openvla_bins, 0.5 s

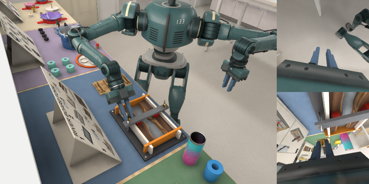R -41 101 814, 35 94 2, 84 -32 44, 15. L 417 -24 933, -5 76 64, -38 -61 69, 22. Base. Camera 733, 5 -76 -65

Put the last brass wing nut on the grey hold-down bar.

127 126 137 129 127 129 0 128 128 128 128 128 128 52 128 128 128
